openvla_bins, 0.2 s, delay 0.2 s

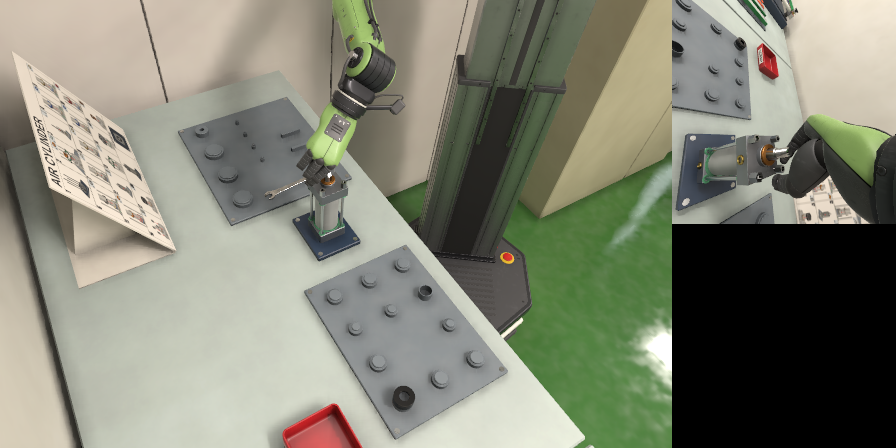R -44 -95 1014, -45 46 77, -28 75 -61, 8, tips 15 30 124, 15 64 125, 6 43 74, -10 41 66. Base. Camera 881, 3 -64 -77

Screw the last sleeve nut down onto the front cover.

128 128 128 132 118 123 17 128 128 129 128 127 128 128 128 128 128 127 128 128 128 128
